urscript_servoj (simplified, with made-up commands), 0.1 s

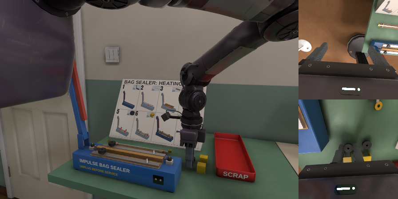R joints 83 53 -111 95 -64 -6 44, 455 -279 25, -1 0 -100, 100 -2 -1, 24. L joints 139 44 -131 96 -84 33 131, 495 288 347, 0 0 -100, 0 -100 0, 110. Torso joints 767. Base. Camera -130 -349 341, 92 33 -18, 34 -94 0
right: servoj([1.4527, 0.9167, -1.9414, 1.6639, -1.1195, -0.1111, 0.7595])
right: rq_move(199)
left: servoj([2.4345, 0.7611, -2.2794, 1.6724, -1.4727, 0.5754, 2.2922])
left: rq_move(0)
set_torso([0.767])
set_base([0.000, 0.000, 0.0000])

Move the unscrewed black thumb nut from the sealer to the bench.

right: servoj([1.4398, 0.9137, -1.9436, 1.6557, -1.1045, -0.1182, 0.7515])
right: rq_move(207)
left: servoj([2.4344, 0.7619, -2.2795, 1.6739, -1.4722, 0.5746, 2.2930])
set_base([0.000, 0.000, -0.0001])
